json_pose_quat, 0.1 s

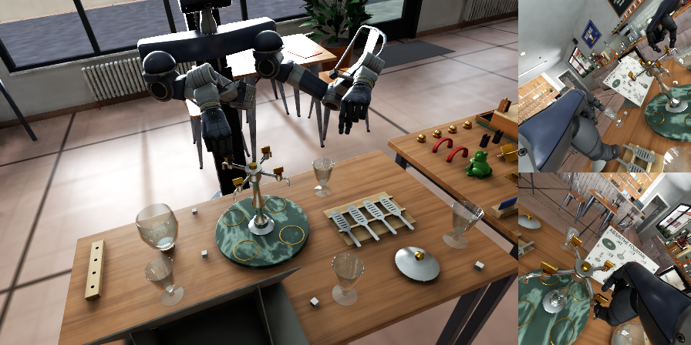R 551 -79 271, 16 0 -99, 99 -3 16, 15, tips 15 25 124, 15 68 125, 6 42 72, -10 40 62, -22 40 56. L 578 272 281, 36 -36 -86, -61 61 -50, 48, tips 15 -4 124, 15 -89 125, 6 -43 74, -10 -40 66, -21 -39 59. Base. Camera 1288 -164 765, -78 18 -61, 30 95 -10
{"right": {"position": [0.551, -0.079, 0.271], "rotation": [0.054, 0.715, 0.694, 0.057], "gripper": 0.015, "thumb": [0.015, 0.025, 0.124], "index": [0.015, 0.068, 0.125], "middle": [0.006, 0.042, 0.072], "ring": [-0.010, 0.040, 0.062], "little": [-0.022, 0.040, 0.056]}, "left": {"position": [0.578, 0.272, 0.281], "rotation": [0.100, -0.372, 0.891, -0.241], "gripper": 0.048, "thumb": [0.015, -0.004, 0.124], "index": [0.015, -0.089, 0.125], "middle": [0.006, -0.043, 0.074], "ring": [-0.010, -0.040, 0.066], "little": [-0.021, -0.039, 0.059]}, "base": [0.000, 0.000, 0.000]}

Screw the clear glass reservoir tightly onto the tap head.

{"right": {"position": [0.551, -0.079, 0.284], "gripper": 0.013, "thumb": [0.015, 0.026, 0.124], "index": [0.015, 0.067, 0.125], "middle": [0.006, 0.043, 0.073], "ring": [-0.010, 0.040, 0.063], "little": [-0.021, 0.039, 0.059]}, "left": {"gripper": 0.047, "little": [-0.021, -0.039, 0.060]}}
